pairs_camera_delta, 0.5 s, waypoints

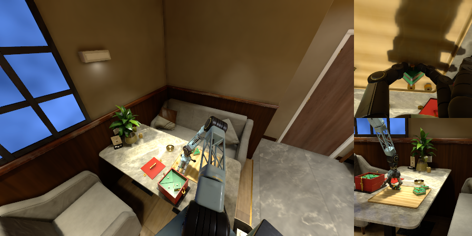R 84 517 1292, -9 81 58, -46 49 -75, 21, tips 0 -24 176, 30 122 159, 0 21 178, -30 124 157. Base. Camera 1172, 0 -84 -55

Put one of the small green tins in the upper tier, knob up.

position x=-1 y=+5 z=+3 grip=+1 thumb thumb_x=+0 thumb_y=+0 thumb_z=-1 index index_x=+0 index_y=+4 index_z=-4 middle middle_x=+0 middle_y=+0 middle_z=+0 ring ring_x=+0 ring_y=+0 ring_z=+0
